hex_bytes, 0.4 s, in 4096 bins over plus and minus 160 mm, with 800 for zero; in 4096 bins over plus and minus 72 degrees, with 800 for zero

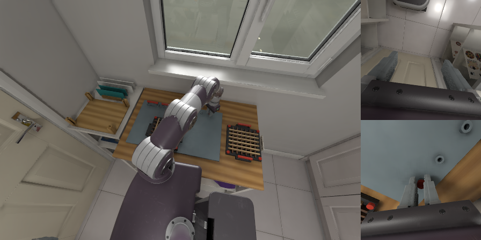R 207 815 564, 0 100 0, -55 0 84, 17. L -464 646 -148, 0 100 0, -18 0 -98, 94. Base. Head -80 58. Camera 850, 0 85 53, 100 0 0

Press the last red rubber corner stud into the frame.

80D7FF701800800800FF5800800800800800800000800800800800800
